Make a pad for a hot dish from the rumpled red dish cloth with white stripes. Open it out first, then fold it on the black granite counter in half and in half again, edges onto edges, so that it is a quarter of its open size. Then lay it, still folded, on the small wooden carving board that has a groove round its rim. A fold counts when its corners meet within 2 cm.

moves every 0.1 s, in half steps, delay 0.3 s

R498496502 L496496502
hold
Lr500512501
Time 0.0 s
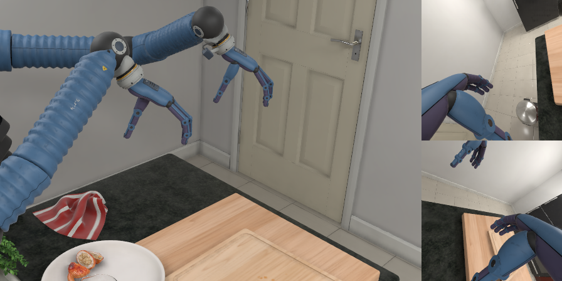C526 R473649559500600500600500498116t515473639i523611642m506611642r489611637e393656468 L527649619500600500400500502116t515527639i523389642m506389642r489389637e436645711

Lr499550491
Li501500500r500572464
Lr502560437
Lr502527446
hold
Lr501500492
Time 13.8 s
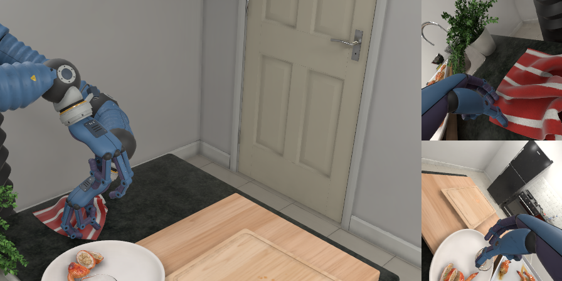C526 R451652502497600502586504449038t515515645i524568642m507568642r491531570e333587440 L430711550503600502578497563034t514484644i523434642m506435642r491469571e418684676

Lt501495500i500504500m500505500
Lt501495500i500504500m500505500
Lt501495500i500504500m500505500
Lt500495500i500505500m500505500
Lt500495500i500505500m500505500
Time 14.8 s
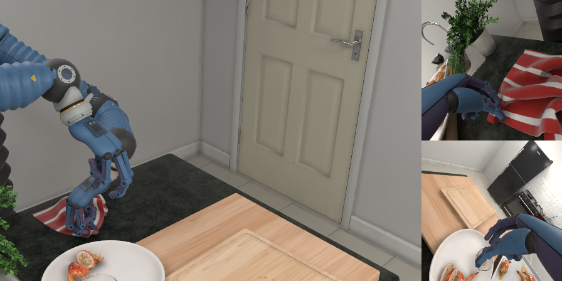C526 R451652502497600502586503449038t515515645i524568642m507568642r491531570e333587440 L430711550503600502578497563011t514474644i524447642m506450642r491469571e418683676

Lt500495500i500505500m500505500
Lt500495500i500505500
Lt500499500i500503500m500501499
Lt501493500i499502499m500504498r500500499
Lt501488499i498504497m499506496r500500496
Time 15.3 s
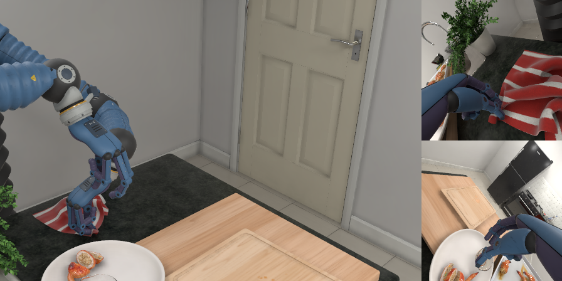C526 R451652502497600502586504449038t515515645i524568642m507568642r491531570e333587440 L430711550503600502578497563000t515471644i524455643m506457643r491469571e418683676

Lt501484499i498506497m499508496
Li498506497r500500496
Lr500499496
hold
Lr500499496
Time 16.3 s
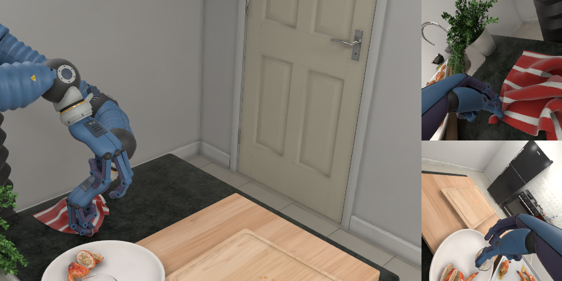C526 R451652502497600502586503449038t515515645i524568642m507568642r491531570e333587440 L430711550502600502578497563000t514470644i524457642m506457643r491467561e418684676

hold
hold
Lr499499500
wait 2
Re500508498 L498500502
R496498504e504516498 L506500500500498500500e504494494
R494502506500502500500e506522498 L516498497500494500500
R495504510e506518498 L530496496500488500500t501485499
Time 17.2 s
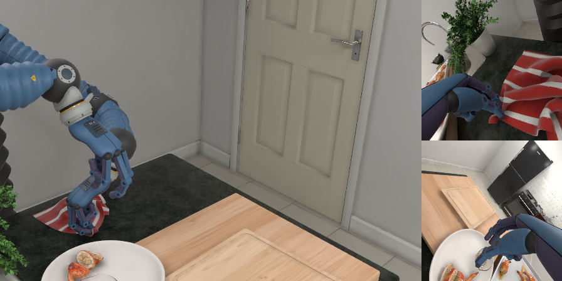C526 R451652502497600502586504449038t515515645i524568642m507568642r491531570e333587440 L430711550502600502578497563000t514470644i524457642m506457643r490464558e418684676

R493510513500502500500e508516499 L542494493498482500500
R490514521500504500500e512520499 L550492494498478500500
R484522527e514526499 L554492496500476500500
R479530536500504500500e516528499 L554492502500474500500
R475538544500506498500e520530500 L553494506500472498500
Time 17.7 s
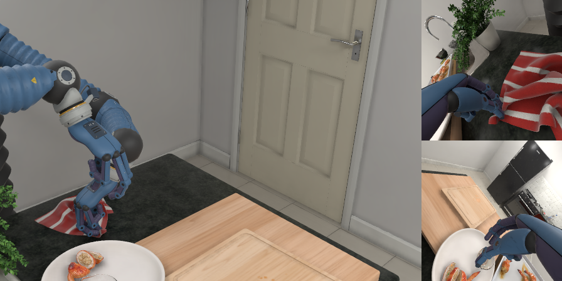C526 R450654504497600502585504447038t515515645i524568642m507568642r491531570e335591439 L437711549502600502571497570000t514470644i524457642m506457643r490464558e419681675

R472544552500508498500e526532502 L553496512500470498500
R468546557500508500500e533526506 L551496514498470498500
R468546561500508500500 L549494516498470498500
R473546566500508500500 L546496521500470500500
R475548570500508500500 L544498527500468500500
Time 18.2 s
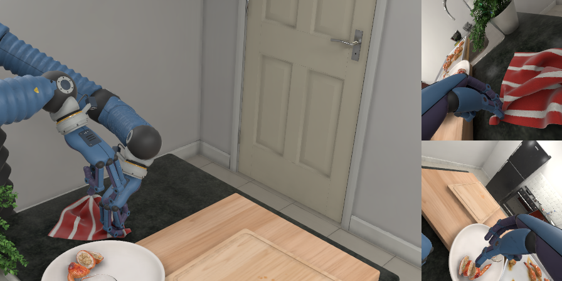C526 R446663514498600502582503443038t515515645i524568642m507568642r491531570e340597439 L450711549501600503554497584000t514470644i524457642m506457643r490464558e420680677

R476548576500508500500e571488531 L543498533500468498500
R478546578500510500500e579484538 L543496535500470498500
R480544580500510502500 L541496537500470498500
R483540571500508502500 L535496535500472500500
R485534561500506500500 L528496530500476500500
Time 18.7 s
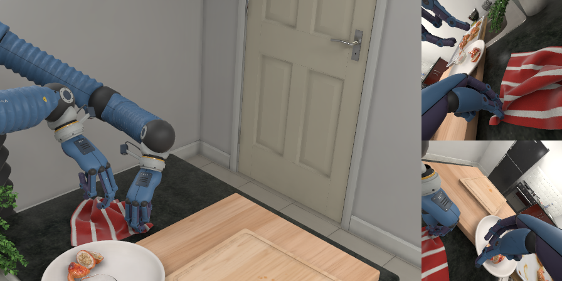C526 R439677531498600502578503437038t515515645i524568642m507568642r491531570e354596445 L463711555500600503527497596000t514470644i524457642m506457643r490464558e420680683

R485524545 L522496520500484498500
R488514529500502500500 L511494513500490498500
R495504514 L502494506
L500496502500498500500
hold
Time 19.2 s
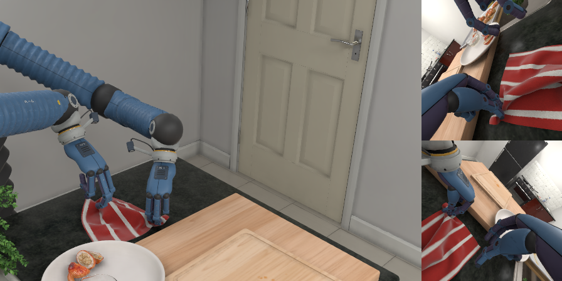C526 R435687548498600502573503432038t515515645i524568642m507568642r491531570e373595455 L473711562500600503505497600000t514470644i524457642m506457643r490464558e420680689

hold
hold
R496496504 L498496504
hold
hold
hold
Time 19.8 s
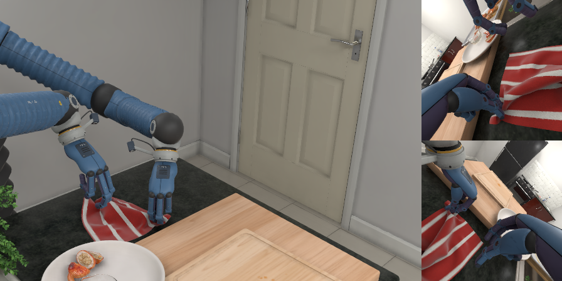C526 R435688549498600502573503432038t515515645i524568642m507568642r491531570e375596456 L474711563500600504502496600000t514470644i524457642m506457643r490464558e420680690

hold
hold
hold
hold
R498496502
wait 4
R500502500500496500500e496500494
R504510496500488500500e489504491
R509520491500478500500e481512483
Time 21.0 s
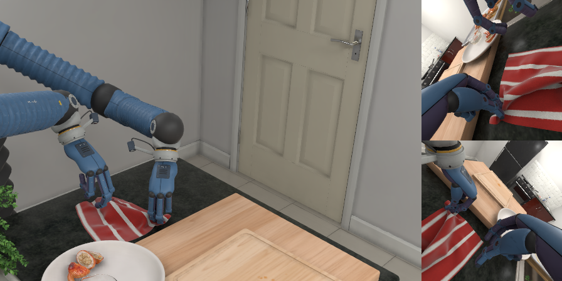C526 R435688550498600502573503432038t515515645i524568642m507568642r491531570e375596456 L474711563500600504503496600000t514470644i524457642m506457643r490464558e420680690

R511530489500468500500
R515532487500464500500e464548469 L496496500
R515534487502462500500
R515536485502460498500
R515536485502460498500
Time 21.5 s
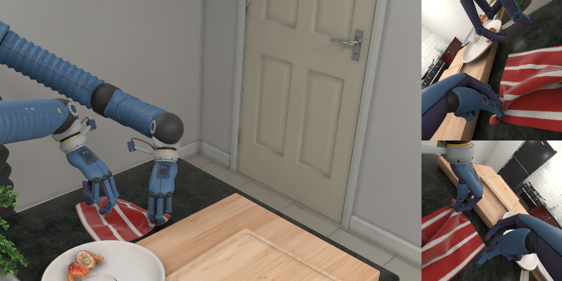C526 R437693548497600502583504444038t515515645i524568642m507568642r491531570e372597454 L474711563500600504503496600000t514470644i524457642m506457643r490464558e420680690

R515536487500464498500e468530478
R513534489500468500500e473538482
R510534493500476500500e483536489
R504534496502486498500e489524493
R500526500
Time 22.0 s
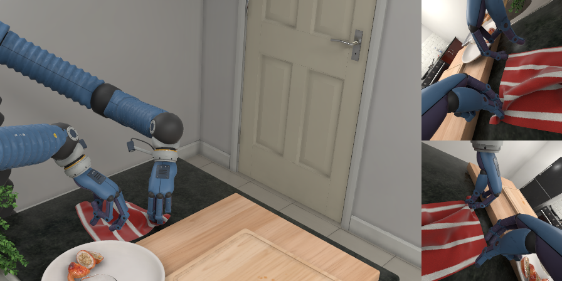C526 R442704543496600500598504478038t515515645i524568642m507568642r491531570e362609447 L473710563500600504503496600000t514470644i524457642m506457643r490464558e420680690

R498514502
R498506502500500500500
hold
hold
hold
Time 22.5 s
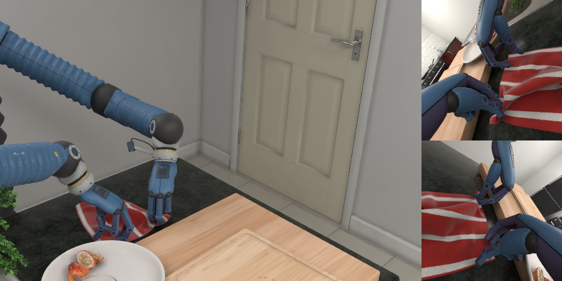C526 R443711542497600501599503487038t515515645i524568642m507568642r491531570e361612446 L473710563500600504503496600000t514470644i524457642m506457643r490464558e420680690

hold
Rt500501500i500499500m500499500
Rt500504500i500496500m500496500
Rt500505500m500495500
Rt500505500i500495500m500495500
Rt500505500i500495500m500495500
Rt500505500m500495500
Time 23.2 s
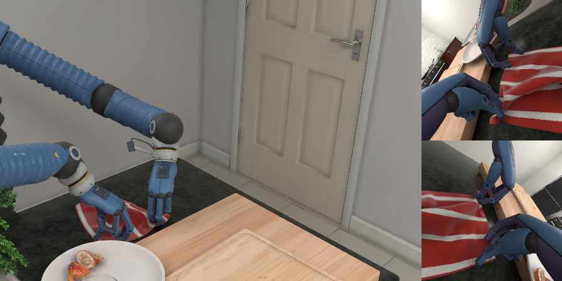C526 R443712542496600501599504487033t515517644i524565642m507565642r491531570e361612446 L473711563500600504503496600000t514470644i524457642m506457643r490464558e420680690

Rt500505500i500495500m500495500
Rt500505500i500495500m500495500
Rt500505500i500495500m500495500
Rt500505500i500495500m500495500
Rt500505500i500495500m500495500
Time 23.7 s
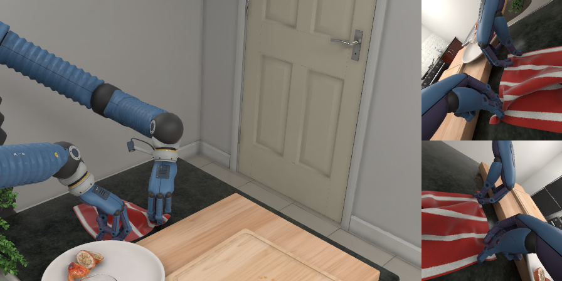C526 R443712542496600501599504487019t515523644i524557642m507557642r491531570e361612446 L473710563500600504503496600000t514470644i524457642m506457643r490464558e420680690

Rt500505500i500495500m500495500
Rt500505500i500495500m500495500
Rt500505500i500495500m500495500
Rt500505500i500495500m500495500
Ri500495500m500495500
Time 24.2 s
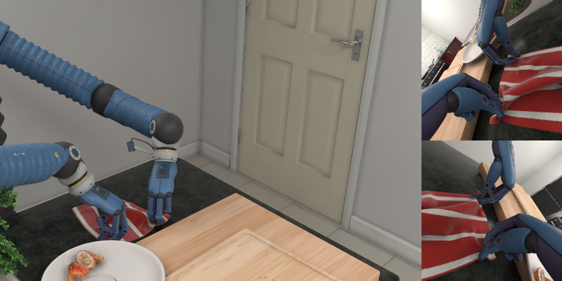C526 R443712542496600501599504487007t515528644i524550642m507550642r491531570e361612446 L473711563500600504503496600000t514470644i524457642m506457643r490464558e420680690

Rt500504500i500495500m500495500
hold
Rt501500500
Rt501505500i499497499m499496498r500500499
Rt501511499i498495497m499494496r500501497
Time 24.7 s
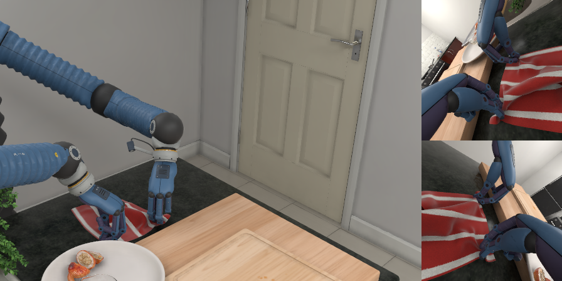C526 R443712542496600501599504487000t514530644i524543643m507543643r491531570e361612446 L473711563500600504503496600000t514470644i524457642m506457643r490464558e420680690

Rt501516499i497494497m499493496r500500496
Rm499493496r500500496
Rr500501496
Ri498494497r500501496
Rr500501497
Rr500501497
Rr500501497
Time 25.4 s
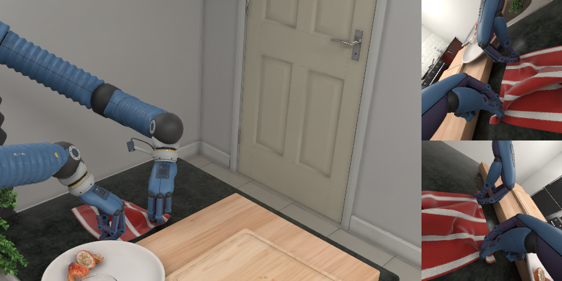C526 R443712542496600501599504487000t514531644i523542642m506542642r491532564e361612446 L473710563500600504503496600000t514470644i524457642m506457643r490464558e420680690

Rr500501497
Rr500501497
Rr500502498
hold
hold
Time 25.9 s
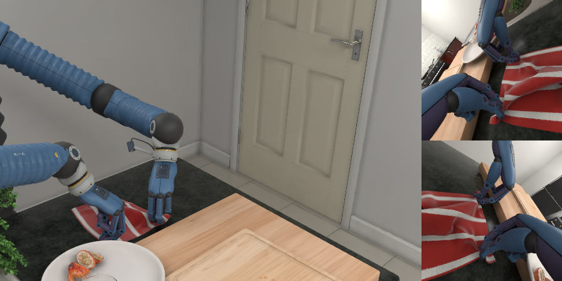C526 R443712542496600501599504487000t514531644i523542642m506542642r491534559e361612446 L473711563500600504503496600000t514470644i524457642m506457643r490464558e420680690

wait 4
R496492506 L496490506
R493484513 L495484512500502500500
R490468523 L492470525500506500500
R487452535500502500500 L487456537500508500500
R484434547e523472514 L480438552498510500500
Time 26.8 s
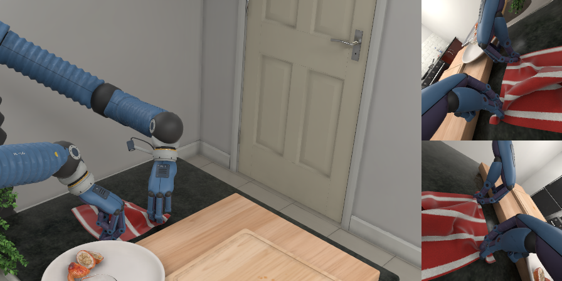C526 R443711543496600501599504487000t514531644i523542642m506542642r491536558e362612446 L473709564500600504503496600000t514470644i524457642m506457643r490464558e420680691

R480420558 L475428562500510500500
R479416564 L473422570500508500500
R475418566500498502500 L473420570e506470556
R475420566500496502500 L471420570
R475420568498494500500e540454531 L471420572500496502500
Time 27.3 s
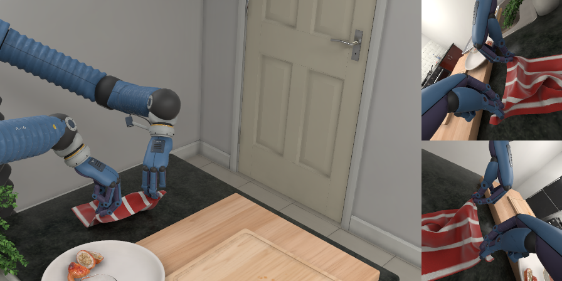C526 R439694555497600501599503486000t514531644i523542642m506542642r491536558e367605450 L468694577501600503511497599000t514470644i524457642m506457643r490464558e421676703

R475424570498494500500e545454537 L470426577500494502500
R475430572500494500500e545456541 L470428580500494500500
R474436576500494500500e550458546 L468434583502494500500
R472442578500492500500e550458548 L466440585502492502500
R474450574500492502500 L468452581500492502500
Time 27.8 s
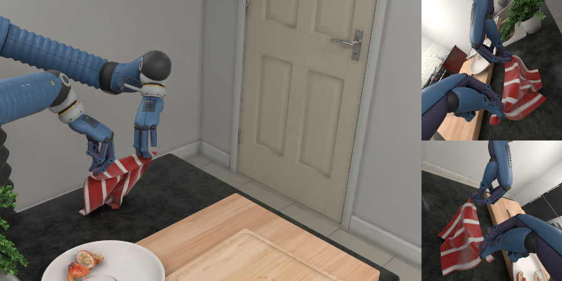C526 R433676571496600500599504490000t514531644i523542642m506542642r491536558e376596456 L462676595501600503509497600000t514470644i524457642m506457643r490464558e421670717

R477460566500494502500 L471462572500494502500
R482472550500496500500 L478472554500496502500
R486480533500496500500 L485480535
R491488517 L489488519
L494494506
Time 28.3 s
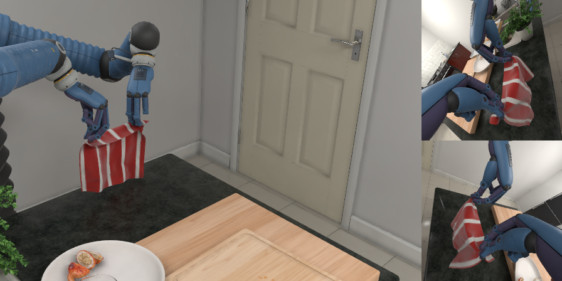C526 R427664590496600500600504496000t514531644i523542642m506542642r491536558e388585469 L454664615501600503503497600000t514470644i524457642m506457643r490464558e417666735

hold
L498498500500498500500
hold
hold
hold
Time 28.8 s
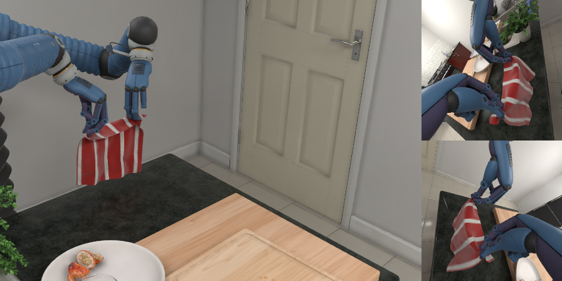C526 R426662593496600500600504498000t514531644i523542642m506542642r491536558e391583472 L453662618500600503502497600000t514470644i524457642m506457643r490464558e416665739

L498496502
hold
hold
hold
hold
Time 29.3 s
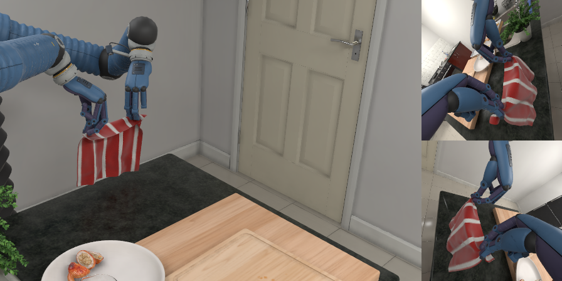C526 R426662593496600500600504498000t514531644i523542642m506542642r491536558e391583472 L453662618500600503501497600000t514470644i524457642m506457643r490464558e415665739

hold
hold
hold
hold
hold
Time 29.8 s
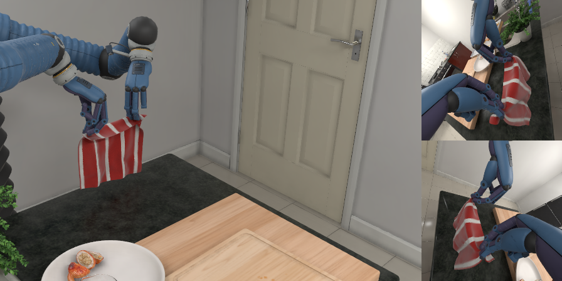C526 R426662593496600500600504498000t514531644i523542642m506542642r491536558e391583472 L453662618500600503501497600000t514470644i524457642m506457643r490464558e416665739

hold
hold
hold
hold
hold
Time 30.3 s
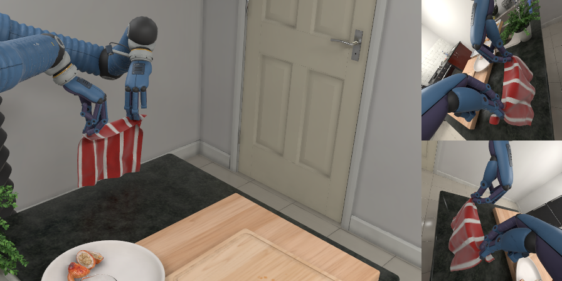C526 R426662593496600500600504498000t514531644i523542642m506542642r491536558e391583472 L453662618500600503502497600000t514470644i524457642m506457643r490464558e416665739

hold
hold
hold
hold
hold
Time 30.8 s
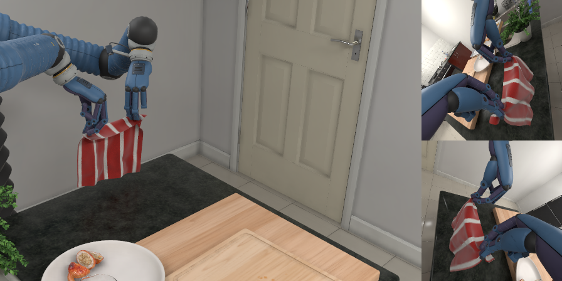C526 R426662593496600500600504498000t514531644i523542642m506542642r491536558e391583472 L453662618500600503501497600000t514470644i524457642m506457643r490464558e416665739

hold
hold
hold
hold
hold
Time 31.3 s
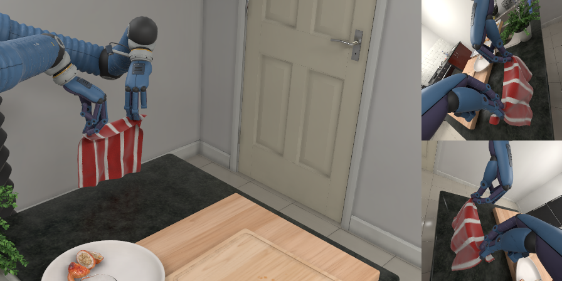C526 R426662593496600500600504498000t514531644i523542642m506542642r491536558e391583472 L453662618500600503501497600000t514470644i524457642m506457643r490464558e416665739

hold
hold
hold
hold
hold
R504504498 L504504496
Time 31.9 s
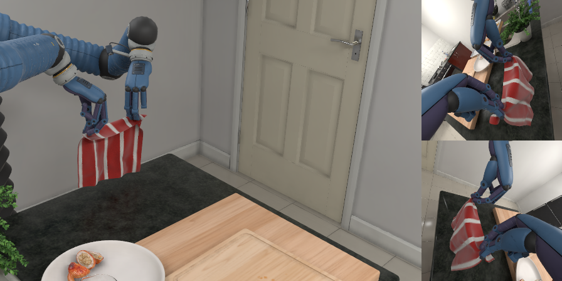C526 R426662593496600500600504498000t514531644i523542642m506542642r491536558e391583472 L453662618500600503501497600000t514470644i524457642m506457643r490464558e416665739

R511514489 L511514489
R522530476e491522485 L520528476502500500500
R531542466e484530473 L529540466
R543552457502500498500e480542469 L541552455
R548562450e477548468 L548562450500502500500
R550566446 L550564448
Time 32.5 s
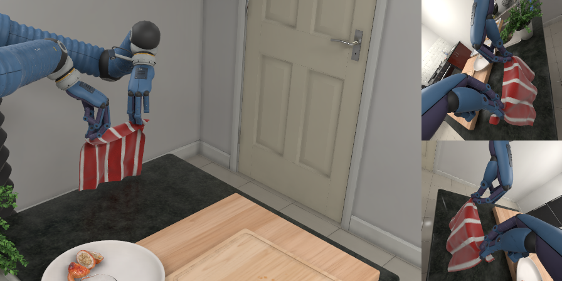C526 R429666590496600500600504498000t514531644i523542642m506542642r491536558e390586470 L456666616500600504502496600000t514470644i524457642m506457643r490464558e416666737

R550568446 L550568448
R548570450 L548570450
R547570452e489538485 L547570452
R545570454e491536489 L545572454
R543570457e493534490 L543570459
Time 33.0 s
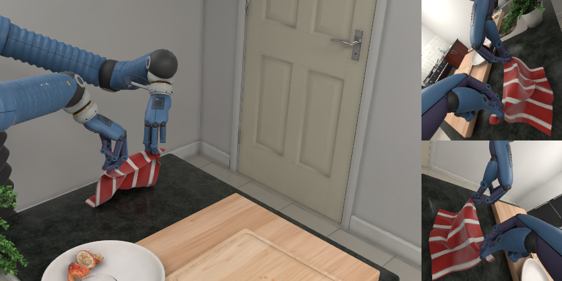C526 R443685575496600501600504498000t514531644i523542642m506542642r491536558e383600461 L470685601499600504503496600000t514470644i524457642m506457643r490464558e419673721

R537568461e498534494 L537568463
R532558468 L531558466
R524544476 L524544474
R517538481 L517538483
R509524489 L511522489
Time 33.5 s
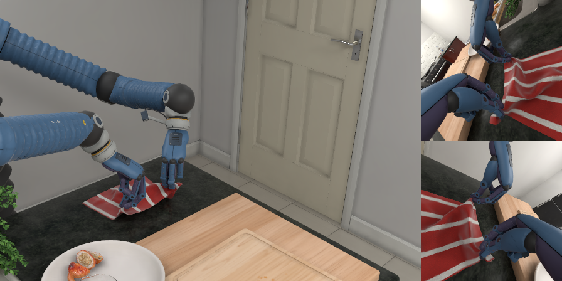C526 R454703564496600501600504498000t514531644i523542642m506542642r491536558e382606459 L480703590499600504502496600000t514470644i524457642m506457643r490464558e420677710

R506510496 L506510496
R500502500 L500502500
L498500502
hold
hold
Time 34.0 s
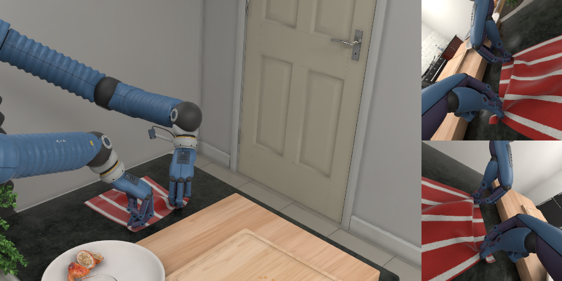C526 R459712559496600501600504498000t514531644i523542642m506541642r491536558e381611458 L485711584500600504502496600000t514470644i524457642m506457643r490464558e419679704

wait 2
Rm500494496 Li498505497m500507496
Rt501506500i500503499m500503498r500499503 Lt501493500i499497499m500498498r501502503
Rt501493501i502518501m501517500r500496508 Lt500506501i500485500m500484499r501502506
Rt500484500i500522500m500522500r500498509 Lt500515500i502477501m500477500r501504510
Rt500482500m500519501r500499507 Lt500518500i500480500m500481500r500501507
Rt500484499i499511499m500511500r500499506 Lt500515499m500489500r500502506
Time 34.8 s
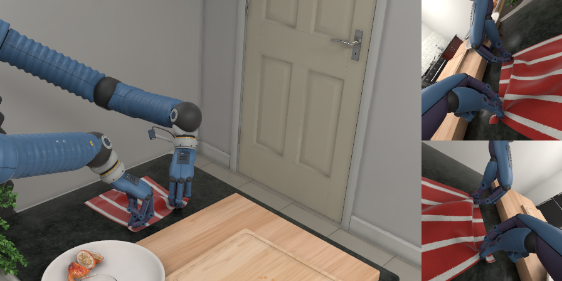C526 R459712559497600501600503498000t514531644i524543642m506543642r491535558e381611458 L485712584500600504502496600000t515469644i524455642m507456643r491464559e419679703

Rt501490499i500505500m500505500 Lt500510499i499495500
Rr500499502 Li500497501m500497501
hold
Rt500503501i500499500m500498500r500500499 L500498504t500497501i500500501m500501500
R496498500t500510501i499496499m500496499r500501497 Lt500490501i500503499m500504499r500499497
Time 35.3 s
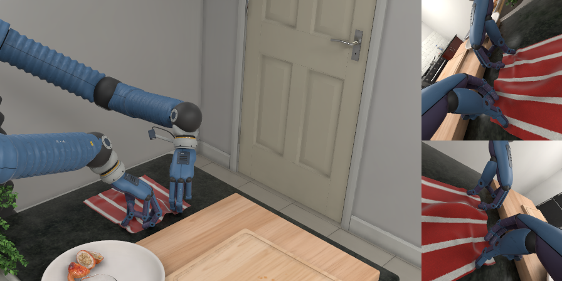C526 R459712559497600501600504498041t515512644i524568642m506568642r491531571e381611458 L485712584500600504502496600040t515488644i523433642m507433642r492469570e419679703

R494498498t500515501i499494498m500494498r500500496 L500500504t501484501i499505498m500506498r500500496
Rt500515501r500500496 L500500504i499505498r500500496
R496500498t500497499i501504501m500504501r500499503 L500500506t500503499i500497501m500496501r500501503
R496500498t500491499r500500504 L500500506t500509499i501495502r500500504
R494500498t500489499 L502500506t500511499
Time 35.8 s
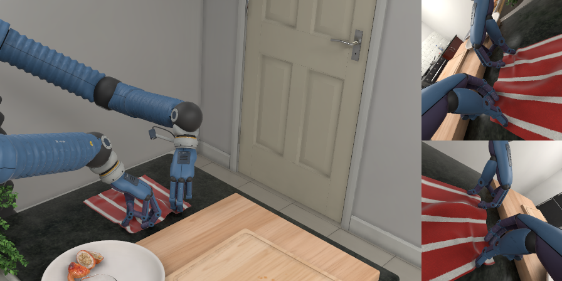C526 R458711558496600501600504498027t515520645i523563641m506563640r491532567e381611458 L486711585500600504502496600028t515480645i523436641m507437640r492468567e419679703

Rt500493499
R494498500t500495499 L500500506t499505499
R494498500
R494498498 L500500506
R494498498 L500498506
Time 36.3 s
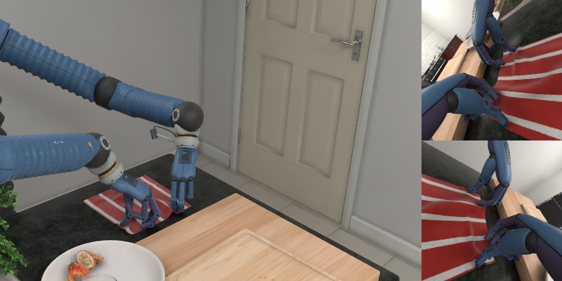C526 R458712558496600501600504498039t515514644i524568642m506568642r491532571e380611457 L487711585500600504502496600037t515485644i524433642m507433642r492468570e419679704

R494494498t499498499 L503494508i500498501
R494486500 L501486508
R492470503500502498500t499499499e496486498 L499470510500496500500i500498500
R488456505500508498500t500501500 L495456512498492500500t500499500i500500499
R483448509502514498500 L489448517498486502500
